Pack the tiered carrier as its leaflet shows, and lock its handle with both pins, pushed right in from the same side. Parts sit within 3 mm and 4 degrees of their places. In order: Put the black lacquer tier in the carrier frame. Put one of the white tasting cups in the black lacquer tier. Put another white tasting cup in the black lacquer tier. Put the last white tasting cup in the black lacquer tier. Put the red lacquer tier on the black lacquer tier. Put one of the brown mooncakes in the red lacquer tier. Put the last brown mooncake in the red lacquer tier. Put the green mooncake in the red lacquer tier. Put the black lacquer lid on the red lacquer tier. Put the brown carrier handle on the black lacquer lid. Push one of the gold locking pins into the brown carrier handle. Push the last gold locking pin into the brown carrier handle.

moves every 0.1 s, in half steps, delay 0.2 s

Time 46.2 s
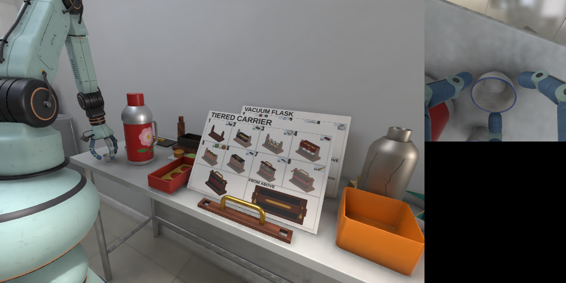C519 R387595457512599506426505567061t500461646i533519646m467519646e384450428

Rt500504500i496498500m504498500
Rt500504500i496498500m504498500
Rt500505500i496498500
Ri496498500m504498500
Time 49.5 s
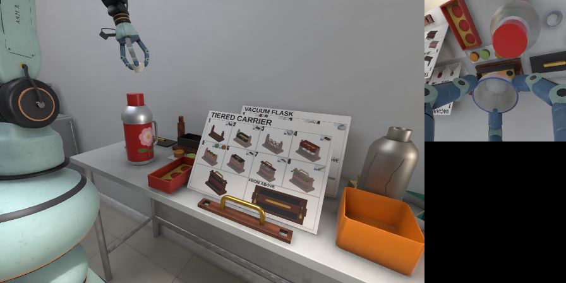C519 R429497467528596494482512598046t500468646i527515646m473516646e390432384

R610552529503520506500
R607564527503516506500
R599578525503514506500
R594590524504510505500
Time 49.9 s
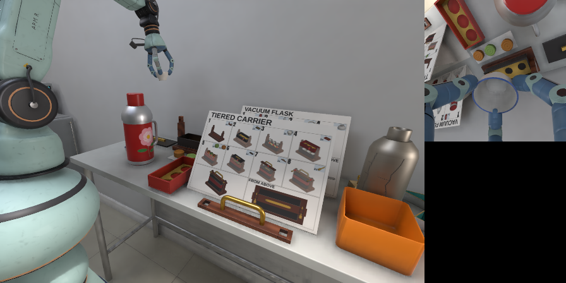C519 R452506473521597490497510599046t500468646i527516646m473516646e398436400

R586598522504508505500
R579600520504508505500
R578604517502508504500
R577606519503506502500
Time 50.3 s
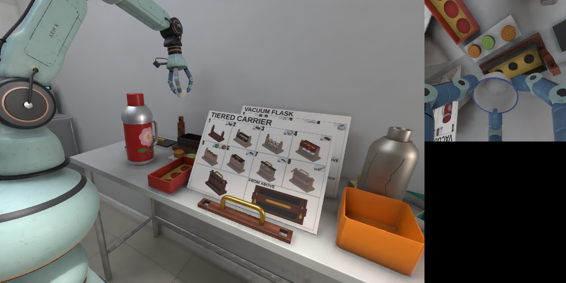C519 R471525478515598491505509600046t500468646i527516646m473515646e411444412

R577606519503506502500
R575604518503506502500
R575606518504508500500
R575610518504506500500
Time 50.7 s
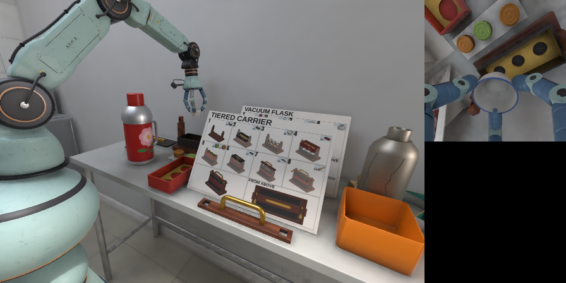C519 R487547482511599492510507599046t500468646i527516646m473515646e425456423

R563608515503504499500
R547606511503504499500
R525590505
R509570501
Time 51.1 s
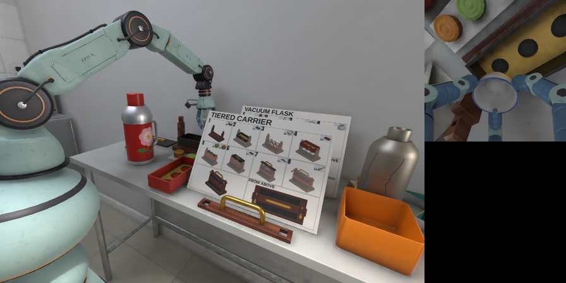C519 R501569486510599493514506599046t500469646i527515646m473515646e438473431

R500540500
R500514500
hold
hold
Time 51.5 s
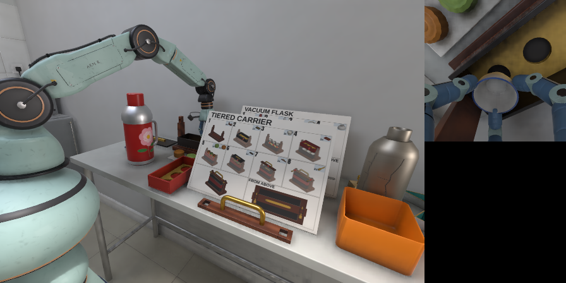C519 R502581486510599494514505599046t500469646i527515646m473515646e442481433

hold
R498508499i490494496m511495496
R498516499
R500520500
R500518500
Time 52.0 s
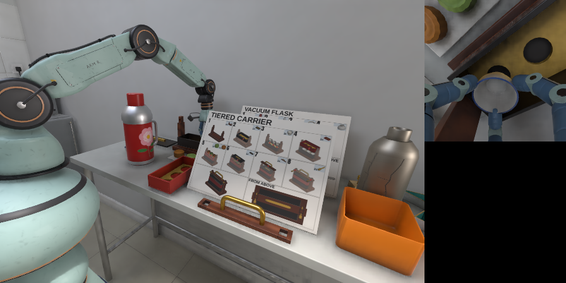C519 R502582486510599494514505599046t500468646i527515646m473516646e442481434

R500518500
R500514500
R500508500
Rt500505499i492496498m507496498
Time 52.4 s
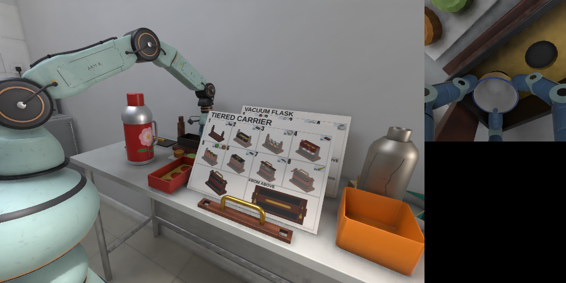C519 R502586486510599494514505599046t500468646i527515646m474516646e442483434

R500502500499500502500t500502499i497499499m502499499
Rt500499500i501501500m499501500
R500500500t500498500i501501500m498501500
R500498500t500499500m499501500
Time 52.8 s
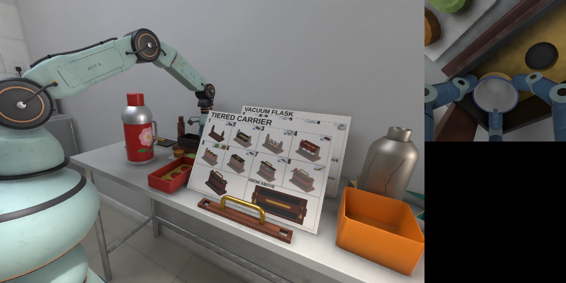C519 R502587486510599493514505599047t500468646i528515646m474516646e443484435

R500494500t500497500i501501500m497502500
R500490500t500496500i502501500m497502500
R500486500m497502500
R500480500t500497500m499501500
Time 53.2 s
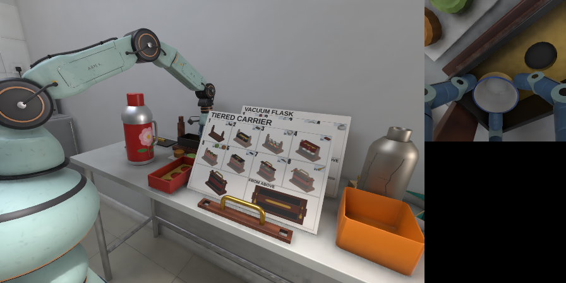C519 R502586486510599493514505599051t500466646i530516646m472517646e442484434

R500470500t500499500i501501500m499500500
R500462500m499500500
R500456500i501501500
R500456500i501501500m498500500
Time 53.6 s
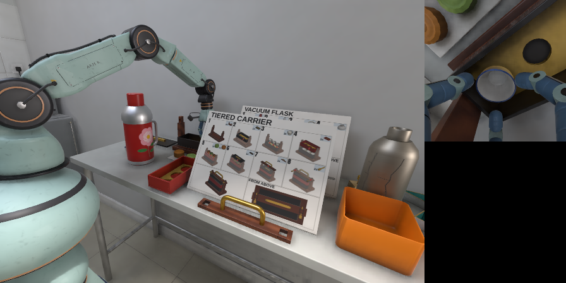C519 R502581486510599493514505599056t500463646i531517646m470518646e442482434

R500472500t500500501m499500501
hold
hold
hold
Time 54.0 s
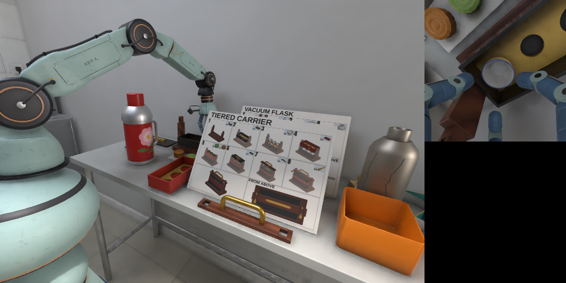C519 R502573486510599494514505599058t500463646i532518646m468518646e440478432

R481486510500508500500t500494500i505503500m495503500
R458470520503518499500t500491500i508505500m492505500
R435452532504530500500
R421442540503542502500
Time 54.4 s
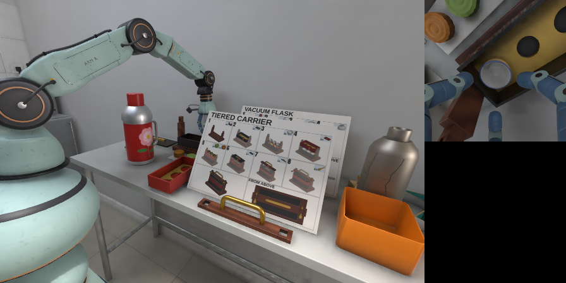C519 R500571488510599493518505598062t500460647i534519646m466519647e440477432

R411434546505554503500
R409432547505560503500
R410436545505564503500
R411442543505568503500
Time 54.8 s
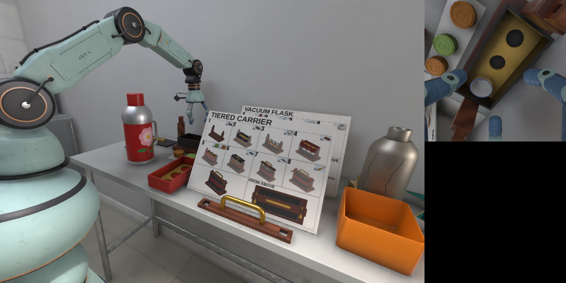C519 R482559497507600494550502587075t500454647i540523646m461523647e430470433

R410454540503568502500
R407464537502568504500
R406480531501566505500
R403492527501568505500
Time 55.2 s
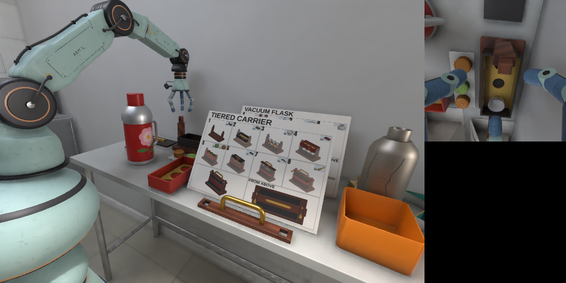C519 R462547505502600495585501552076t500454647i540523646m460523647e421464434

R405506521501568503500
R403516516501566503500
R402530513500566504500
R404540510499566506500
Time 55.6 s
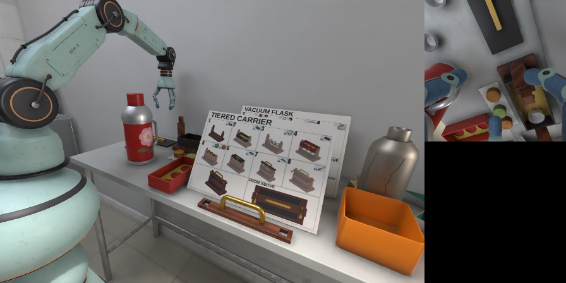C519 R441546511497600496600503504076t500454647i540523646m460523647e413461435

R401548508497568505500
R400552505497568505500
R396556505497564505500
R394560504495562504500
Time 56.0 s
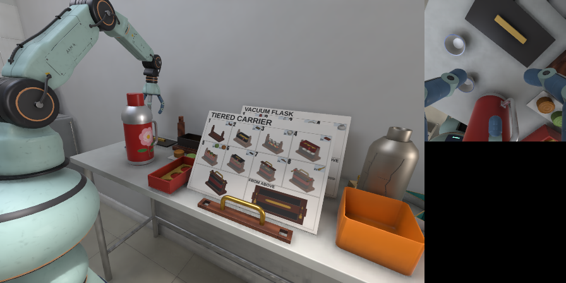C519 R420555513492600496589505455076t500454647i540523646m460523647e405460437

R400568505495554504500
R416576505497546505500
R450576503498530503500
R481564501499514502500
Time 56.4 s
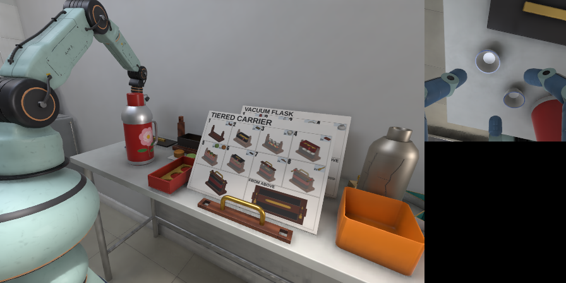C519 R398569513488599497562505422076t500454647i540523646m460523647e397462440

R496538500
hold
hold
hold
